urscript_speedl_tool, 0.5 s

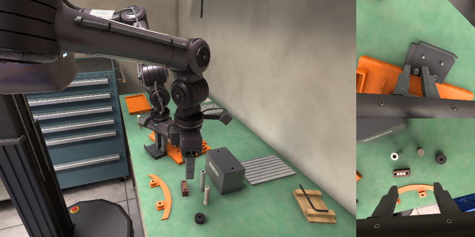R 26 376 453, 0 100 0, 9 0 -100, 59. L -62 476 681, 0 100 0, -78 0 63, 17. Base. Camera 1329, 0 46 89, 100 0 0

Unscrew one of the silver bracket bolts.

speedl(in_tool([0.000, 0.000, 0.000, 0.00, 0.00, 0.00]), a=5) # right
rq_move(117) # right
speedl(in_tool([0.000, 0.002, 0.000, 0.00, 0.00, 1.05]), a=5) # left
rq_move(249) # left
set_base([0.000, 0.000, 0.000])
